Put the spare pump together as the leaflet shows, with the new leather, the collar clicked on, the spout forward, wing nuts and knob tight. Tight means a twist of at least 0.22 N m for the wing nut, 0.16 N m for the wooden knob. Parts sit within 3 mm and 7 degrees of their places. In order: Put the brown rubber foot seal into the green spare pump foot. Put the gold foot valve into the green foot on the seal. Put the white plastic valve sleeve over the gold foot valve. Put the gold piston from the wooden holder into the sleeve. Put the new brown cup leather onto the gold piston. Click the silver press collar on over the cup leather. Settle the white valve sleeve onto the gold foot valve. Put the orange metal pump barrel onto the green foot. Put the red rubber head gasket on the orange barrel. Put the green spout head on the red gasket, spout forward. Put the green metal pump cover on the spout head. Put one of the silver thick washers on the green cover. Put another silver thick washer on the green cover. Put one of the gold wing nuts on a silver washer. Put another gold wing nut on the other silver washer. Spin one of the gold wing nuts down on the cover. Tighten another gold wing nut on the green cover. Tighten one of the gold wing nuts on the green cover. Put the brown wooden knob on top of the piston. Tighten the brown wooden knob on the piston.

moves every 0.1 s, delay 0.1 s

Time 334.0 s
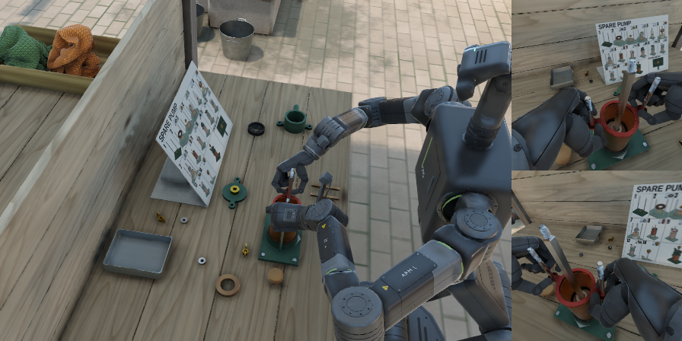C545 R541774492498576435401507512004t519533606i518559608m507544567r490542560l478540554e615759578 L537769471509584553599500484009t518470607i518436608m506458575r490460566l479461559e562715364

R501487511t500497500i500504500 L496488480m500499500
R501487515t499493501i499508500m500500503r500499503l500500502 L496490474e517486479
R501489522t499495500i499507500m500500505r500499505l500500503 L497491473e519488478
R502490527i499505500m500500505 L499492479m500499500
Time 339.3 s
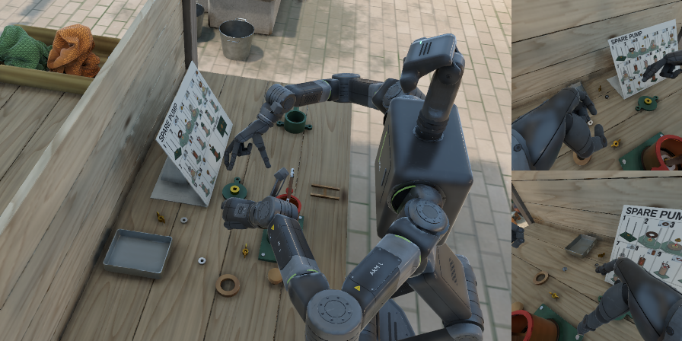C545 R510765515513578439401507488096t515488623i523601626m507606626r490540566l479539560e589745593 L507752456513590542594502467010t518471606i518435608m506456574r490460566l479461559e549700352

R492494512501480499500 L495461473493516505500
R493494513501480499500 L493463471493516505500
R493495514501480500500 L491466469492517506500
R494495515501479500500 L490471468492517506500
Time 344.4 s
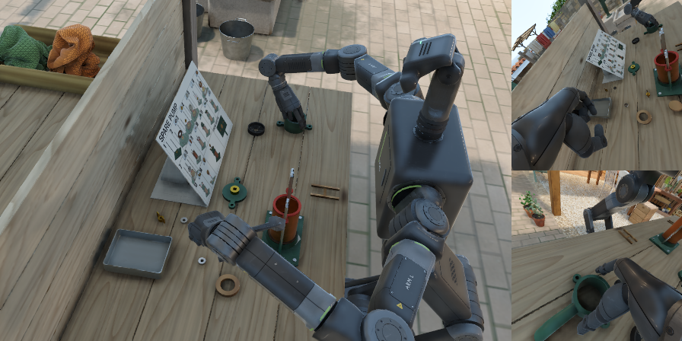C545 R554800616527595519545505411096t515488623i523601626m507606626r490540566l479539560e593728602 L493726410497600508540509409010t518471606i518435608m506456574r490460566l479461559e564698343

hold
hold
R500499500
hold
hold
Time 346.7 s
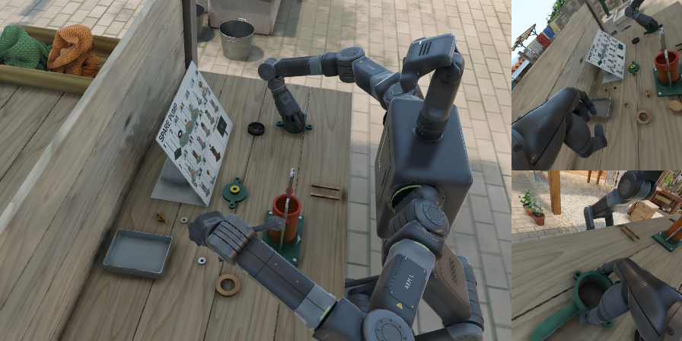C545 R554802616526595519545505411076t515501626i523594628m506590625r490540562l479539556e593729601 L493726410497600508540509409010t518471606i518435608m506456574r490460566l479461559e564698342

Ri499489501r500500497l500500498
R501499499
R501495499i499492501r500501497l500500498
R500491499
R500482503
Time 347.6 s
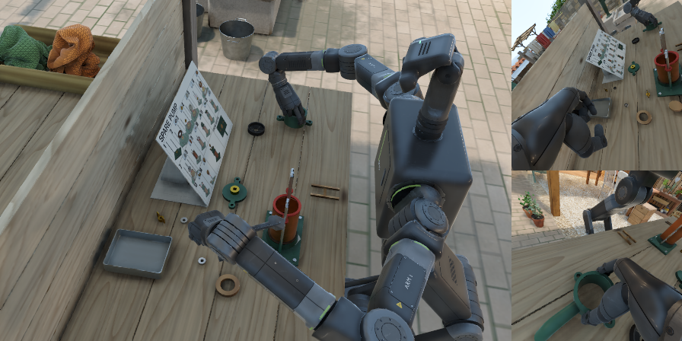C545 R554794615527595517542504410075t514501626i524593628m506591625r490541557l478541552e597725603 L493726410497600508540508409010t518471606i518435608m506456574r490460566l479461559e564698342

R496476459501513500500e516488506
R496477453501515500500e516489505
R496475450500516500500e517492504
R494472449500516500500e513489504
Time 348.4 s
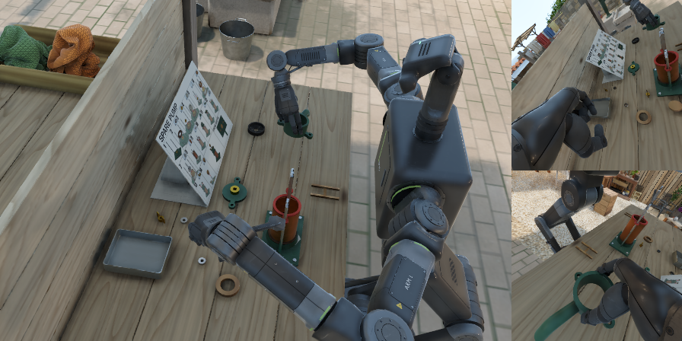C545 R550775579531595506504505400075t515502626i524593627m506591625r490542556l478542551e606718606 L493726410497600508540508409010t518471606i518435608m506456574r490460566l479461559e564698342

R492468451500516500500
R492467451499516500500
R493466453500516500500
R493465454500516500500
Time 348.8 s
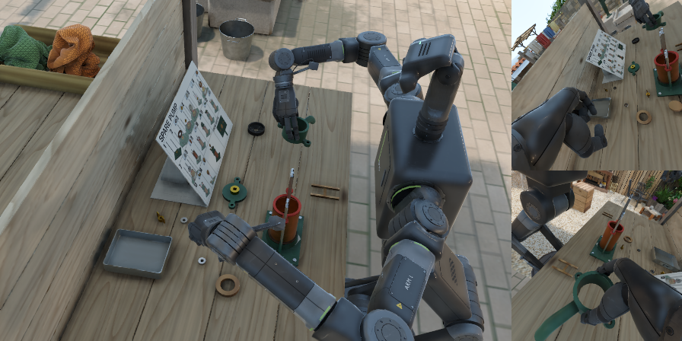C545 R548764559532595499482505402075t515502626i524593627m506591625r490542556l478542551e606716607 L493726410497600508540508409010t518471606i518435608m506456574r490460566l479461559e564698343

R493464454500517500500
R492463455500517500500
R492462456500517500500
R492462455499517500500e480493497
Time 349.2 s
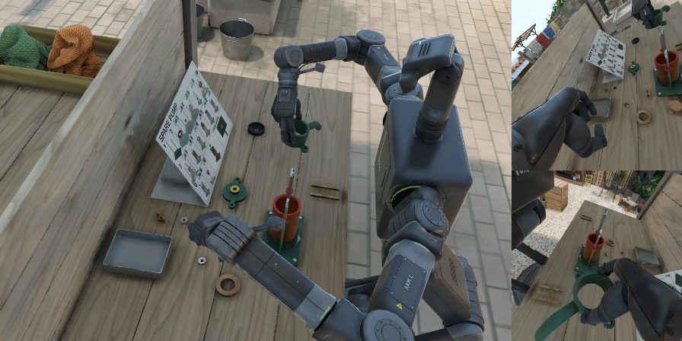C545 R545750540530595492460505408075t515502626i524593627m505591625r490542556l478542551e601715606 L493726410497600508540508409010t518471606i518435608m506456574r490460566l479461559e564698343

R492463455499517499500
R493464455500517499500
R493466455500517499500
R494466454500518500500
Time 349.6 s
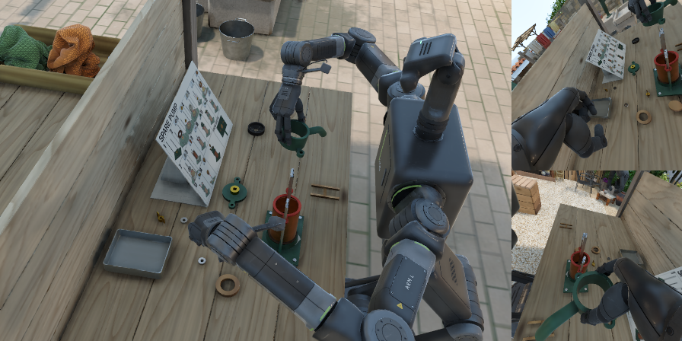C545 R543738524528595486442505418075t515502626i524593627m505591625r490542556l478542551e593713604 L493726410497600508540508409010t518471606i518435608m506456574r490460566l479461559e564698342

R494467453500518500500
R495469452499518499500e457479480
R495472452499517499500e456475475
R495478455499517499500t503532498i497491501m501478497r500501500e459473471
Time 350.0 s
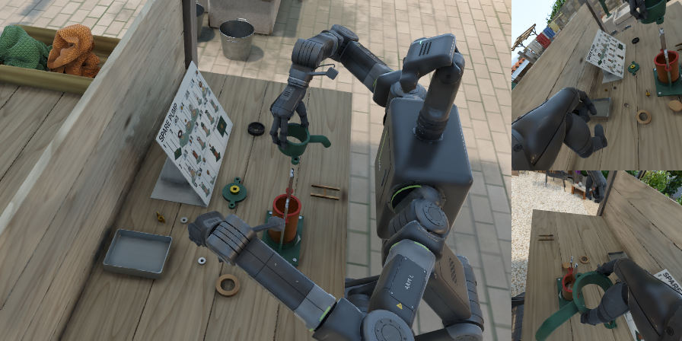C545 R540726504524595479424505435075t515502626i524593628m505591625r490542556l478542551e577707597 L493726410497600508540508409010t518471606i518435608m506456574r490460566l479461559e564698342

R496484458500516500500 L501499500
R498490462500514500500
R499496469499511500500
R500508484499507499500
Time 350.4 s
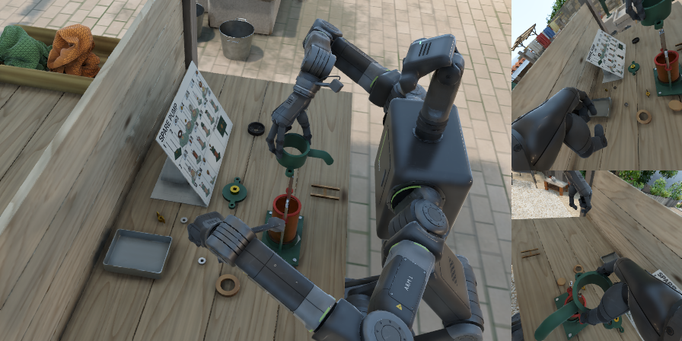C545 R538720486518595475412504453075t516502626i523593627m505590625r490543556l478542551e561697585 L492726409497600508540509409010t518471606i518435608m506456574r490460566l479461559e564698342

R502517499
R502514505
R502504504
Rt501532498
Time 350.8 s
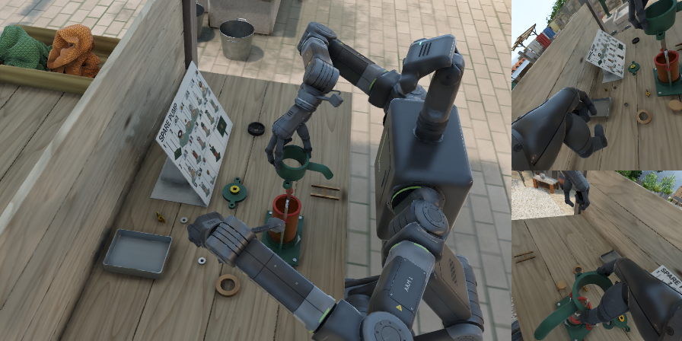C545 R538726482517595473409505458075t516502626i523593627m505590625r490543556l478542551e558698582 L492726409497600508540509409010t518471606i518435608m506456574r490460566l479461559e564698343

hold
hold
hold
hold
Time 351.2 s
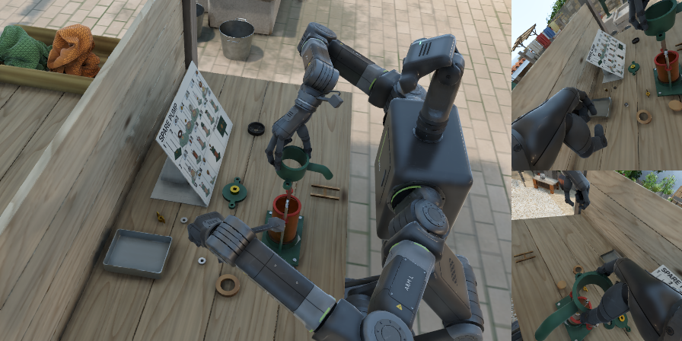C545 R538726482517595473409505458075t516502626i523593627m505590625r490543556l478542551e558698582 L492726409497600508540509409010t518471606i518435608m506456574r490460566l479461559e564698342

R502496504
R502497503500500499500t500532498i499491501
hold
R501497501
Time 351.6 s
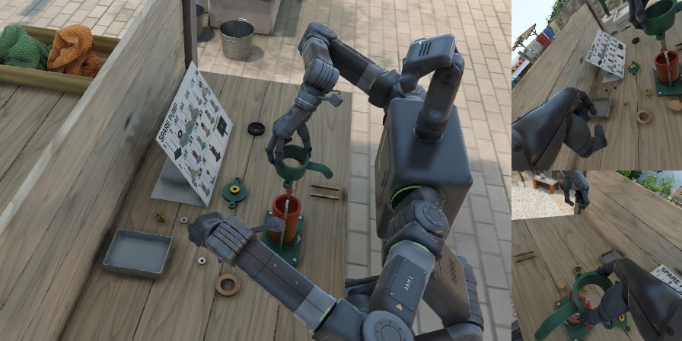C545 R538726483517595473409505458075t515502626i523593627m505590625r490543556l478542551e559698583 L492726409497600508540509409010t518471606i518435608m506456574r490460566l479461559e564698342

hold
hold
R502500501
R502504501498500500500
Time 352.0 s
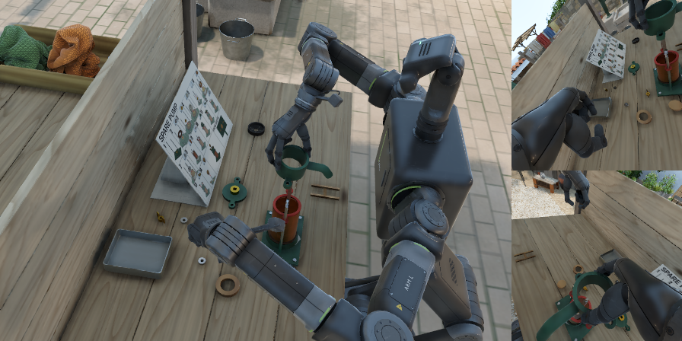C545 R538726483517595473409505458075t514502626i523593627m505591625r490543556l478542551e558698582 L492726409497600508540509409010t518471606i518435608m506456574r490460566l479461559e564698342

R502511501
R501516501497501500500
R501519501
R501518501t503532498i498492501
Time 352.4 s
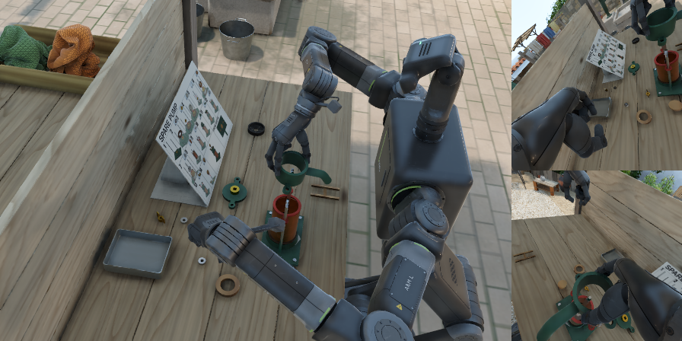C545 R538732482517594470409503459075t514502626i523592627m505591625r490543556l478542551e559702584 L492726409497600508540509409010t518471606i518435608m506456574r490460566l479461559e564698342

R501514501
R502509501
R502503501
hold
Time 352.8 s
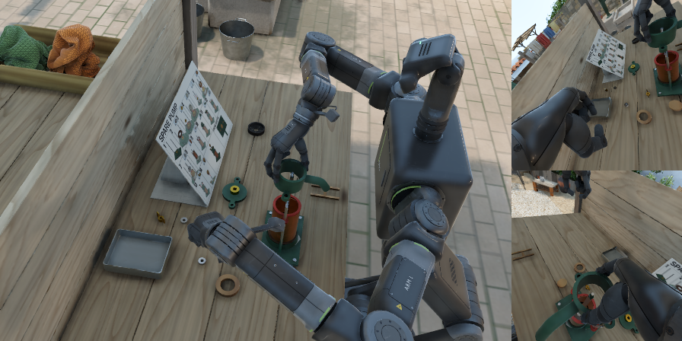C545 R538739482517594470409503459075t514502626i523593627m506591625r490543556l478542551e560707585 L492726409497600508540509409010t518471606i518435608m506456574r490460566l479461559e564698342

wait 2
R502497501500499499500
R502496502499498498500
R502495503498498497500e505500506
R502495503497498497500e506499506
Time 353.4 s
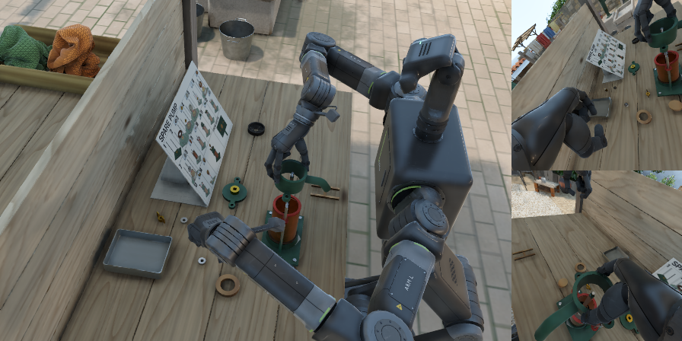C545 R539738483518593469410504457075t514502626i523593627m506591625r490543556l478542551e561708586 L492726409497600508540509409010t518471606i518435608m506456574r490460566l479461559e564698342

R502494502497498497500e504499503
R502495502498498498500t503531498e503500503
Re502499502
hold
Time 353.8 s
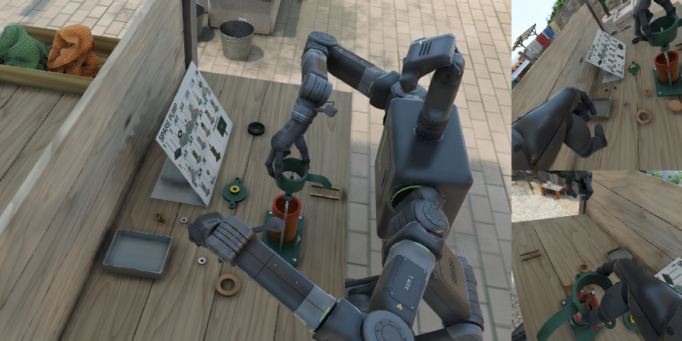C545 R539737483522592467411505455075t514502626i523593627m505591625r490543556l478542551e562708587 L492726409497600508540509409010t518471606i518435608m506456574r490460566l479461559e564698342

R501496501
hold
hold
R501496501498500498500
R501496502497500497500
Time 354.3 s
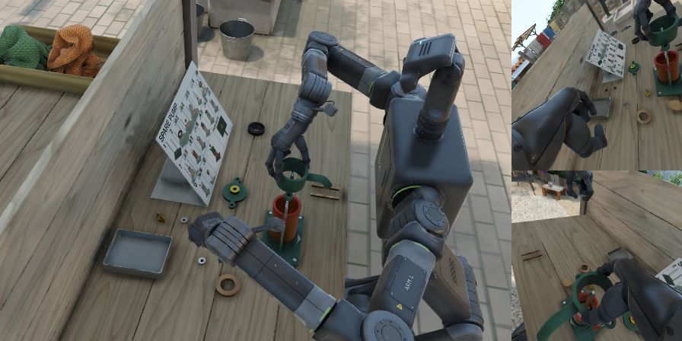C545 R539737483522592467411505455075t514502626i523593627m505591625r490543556l478542551e562708587 L492726409497600508540509409010t518471606i518435608m506456574r490460566l479461559e564698342

R501497503496501497500
R500497503495501497500
R500497502495500498500t504531499i497492501
R500496502496500498500
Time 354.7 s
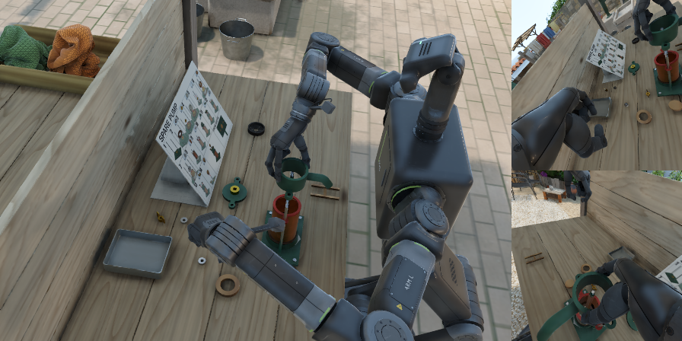C545 R539737483525589461411505455075t514502626i523593627m505591625r490543556l478542551e565710589 L492726409497600508540509409010t518471606i518435608m506456574r490460566l479461559e564698342

hold
R501497501
hold
hold
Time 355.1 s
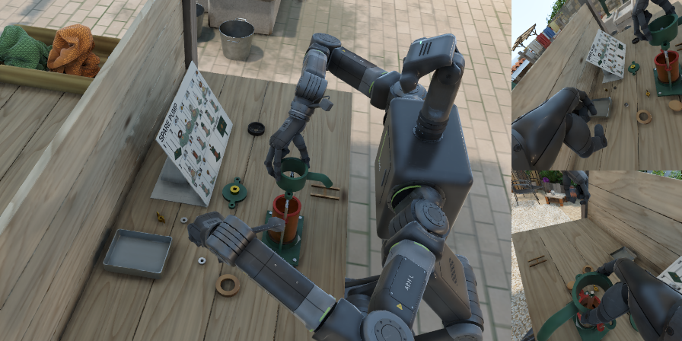C545 R539737483526588459411505455075t515502626i522593627m505590625r490543556l478542551e565711589 L492726409497600508540509409010t518471606i518435608m506456574r490460566l479461559e564698342

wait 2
R501498501499500499500
R501499501498500498500
R501500502498501498500
R501500502499501498500
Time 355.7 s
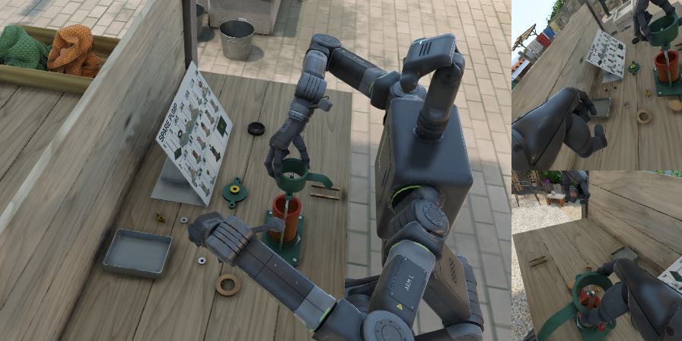C545 R539738483527587458411505455075t515502626i522593627m505590625r490543556l478542551e565711590 L492726409497600508540509409010t518471606i518435608m506456574r490460566l479461559e564698342

R501501501499500498500
R500502501
R501502501499500499500
R501502501
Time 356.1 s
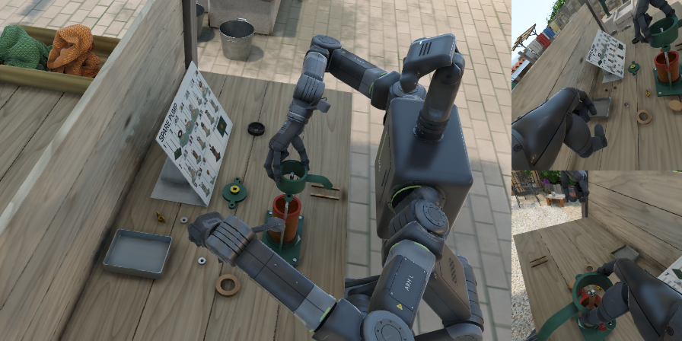C545 R539740483528586457411506455075t514502626i522593627m505590625r490543556l478542551e566713590 L492726409497600508540509409010t518471606i518435608m506456574r490460566l479461559e564698342

R501502501
R501502501
R501500501
hold
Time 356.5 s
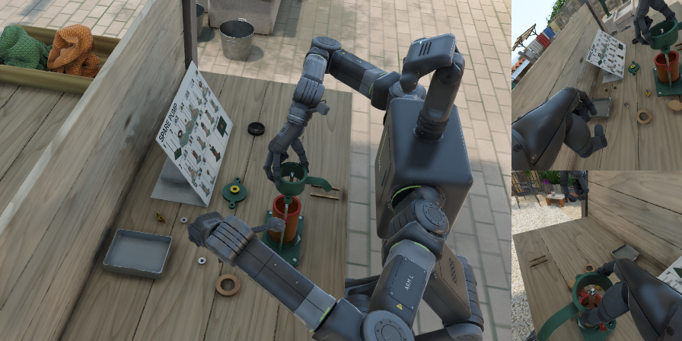C545 R539741483528586457411506455075t515502626i522593627m505590625r490543556l478542551e566714590 L492726409497600508540509409010t518471606i518435608m506456574r490460566l479461559e564698342

hold
R502502501
R502508501
R502514501
R501517501
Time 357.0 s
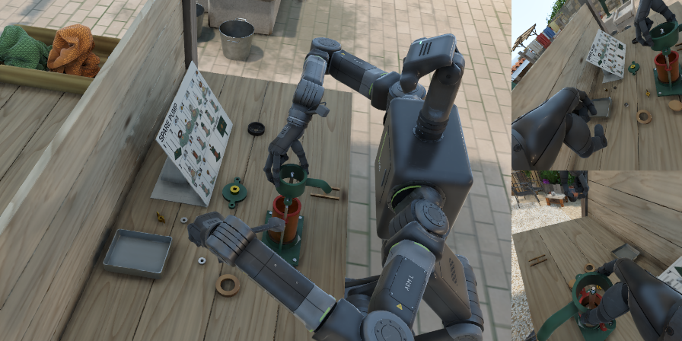C545 R539743483528586457411506455075t515502626i522593627m505590625r490543556l478542551e567715590 L492726409497600508540509409010t518471606i518435608m506456574r490460566l479461559e564698342

R501519502
R501520502
R501520501
R501519501t502531498i499491501e503509500
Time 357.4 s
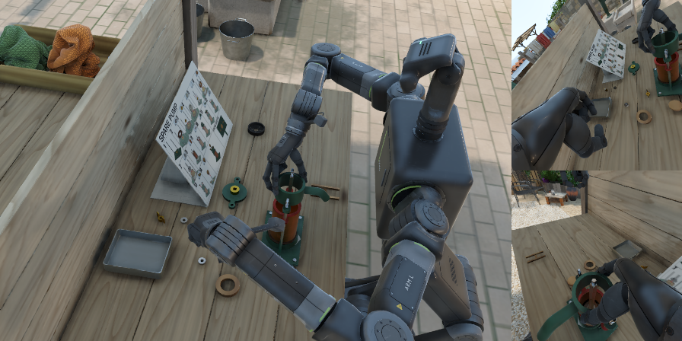C545 R539752483528586457411506455075t515502626i522593627m505590625r490543556l478542551e568720590 L492726409497600508540509409010t518471606i518435608m506456574r490460566l479461559e564698342

R501516501e502507500
R501512502e502505500
R501509501e502505501
R501506501e501504499
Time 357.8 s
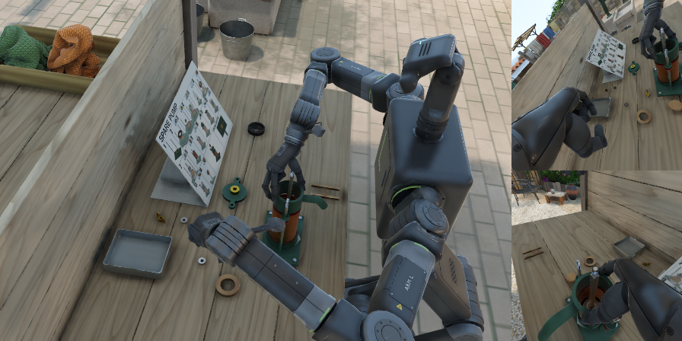C545 R539760483528586457411506455075t514502626i522593627m505591625r490543556l478542551e569724591 L492726409497600508540509409010t518471606i518435608m506456574r490460566l479461559e564698342

R501503501e501502500
Rt503533496i501490500m500481496e500501500
Ri501490500
Lr500500501
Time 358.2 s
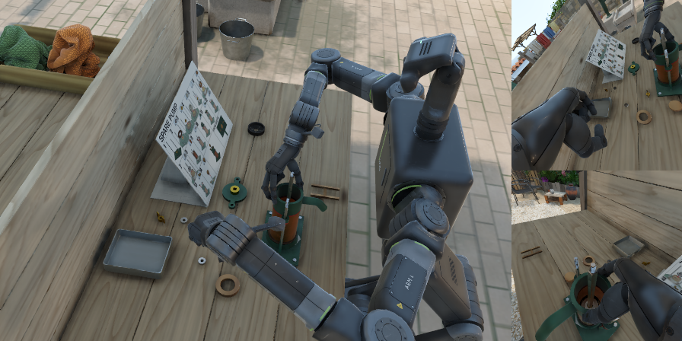C545 R538761484527586457411506456068t513505626i522589628m506587625r490543556l478542551e570725591 L493726410497600508540509409010t518471606i518435608m506456574r490460566l479461559e564698343

hold
R503504498500500500500t502516500i500496500m500491499
Rt501500500i500501500m501500500
Rt501498500i500503500m501502500
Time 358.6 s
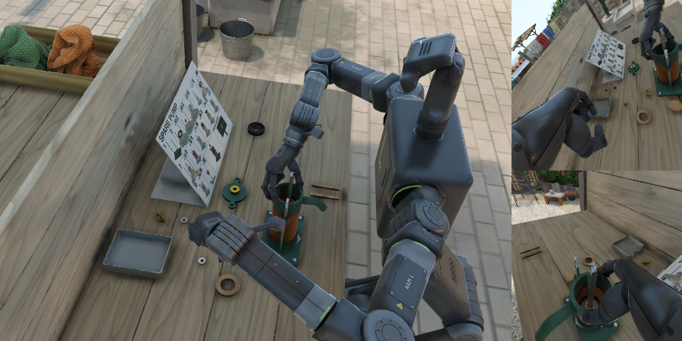C545 R538762484526586456410505456070t513504625i523590627m506587624r490543556l478542551e570725591 L493726410497600508540509409010t518471606i518435608m506456574r490460567l479461559e564698343

R504502498t501494500i500507500m501508501r500499503l501499502
Rt502490499i500510498m500515501r500499505l501498505
Rt502489499i500509498m500515501r500498506l501498505
Rt501492498i500506498m500510500r500499505l501499505
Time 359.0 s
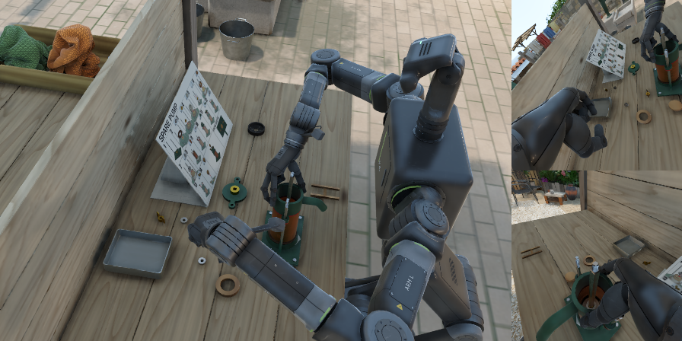C545 R539762483527586456411506456090t514495625i523599626m506600626r490542560l478540554e570725591 L493726409497600508540509409010t518471606i518435608m506456574r490460567l479461559e564698342

Rt500495499i501506498r500499504l501500504
Rr500499503l500500502
Rt500499500l500500502
Rr500500501
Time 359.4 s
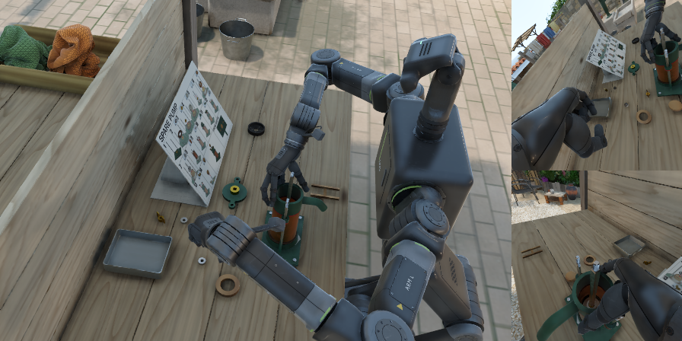C545 R539762483527586457411506456096t515488623i524603625m507606625r490540565l478539559e570725591 L493726409497600508540509409010t518471606i518435608m506456574r490460567l479461559e564698342

hold
R501497500
R501490500l501500500
R501483499
R501478499
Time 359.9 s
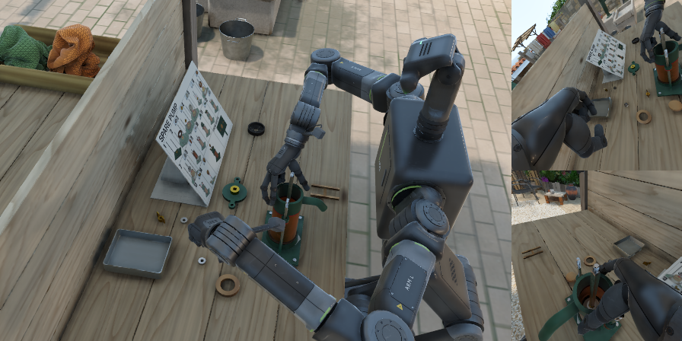C545 R539759483527586457411506456096t515488623i524603625m507606625r490540566l479539560e569724590 L493726409497600508540509409010t518471606i518435608m506456574r490460567l479461559e564698342

R499473503
R496467511
R493462516
R492460516
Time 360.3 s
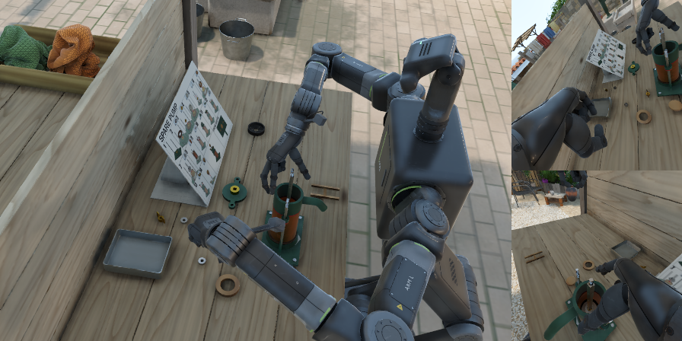C545 R538749485527586457411506456096t515488623i524603625m507606625r490540566l479539560e569719591 L493726409497600508540509409010t518471606i518435608m506456574r490460567l479461559e564698342

R492462514
R493465512e503479503
R495474508e501485501
R499487504
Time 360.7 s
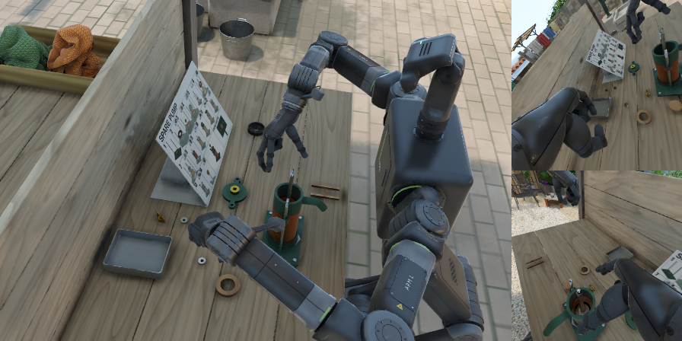C545 R535734490527586457411506456096t515488623i524603625m507606625r490540566l479539560e571711593 L493726410497600508540509409010t518471606i518435608m506456574r490460567l479461559e564698342

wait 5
R500500500
hold
hold
hold
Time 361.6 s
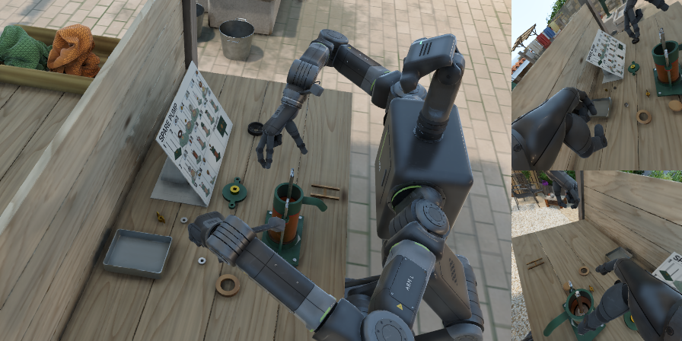C545 R534732490527586457411506456096t515488623i524603625m507606625r490540566l479539560e571709593 L493726409497600508540509409010t518471606i518435608m506456574r490460567l479461559e564698342

R499498510503497502500 L505505510500500499500t499505500i499495500
R496497521505495504500 L509512520500499498500t499509500i499490500
R491494534507493506500 L511519531500499498500t499509500
R489493544507493507500 L510523538500498498500
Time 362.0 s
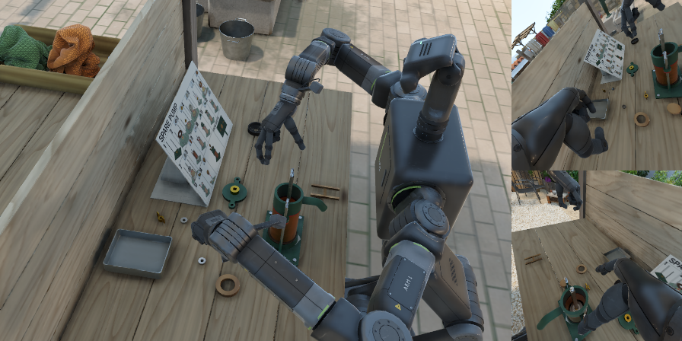C545 R533732496526589462413505452096t515488623i524603625m507606625r490540566l479539560e572709595 L495730414499600508541508409020t517477606i517428608m506456574r490460567l479461559e563698343

R488493550507492508500 L509526543500498498500e485498509
R488494553507492508500 L508527545501498498500e481497512
R487494553507492508500 L508528546501498499500e478498515
R487494553507493508500 L507529546500497499500e475498518
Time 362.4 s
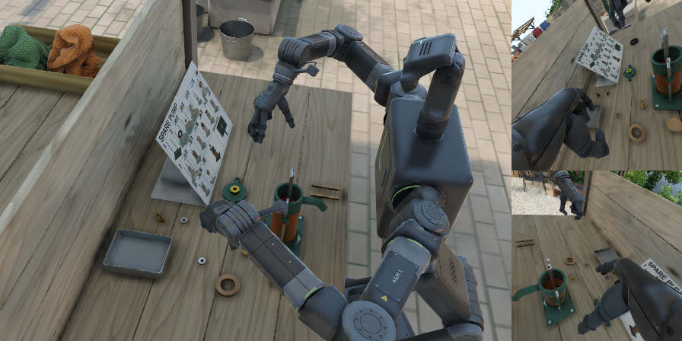C545 R527730516519594473418501443096t515488623i524603625m507606625r490540566l479539560e582708600 L498741432502600509544507410025t517481606i517425608m506456574r490460567l479461559e557698346

R488495553506493508500 L506529546500497499500e472499522
R488495553506492508500 L505528546501497499500e471499525
R488495552506492509500 L505527546501498499500e470499528
R488493551506492509500 L505527546500498499500
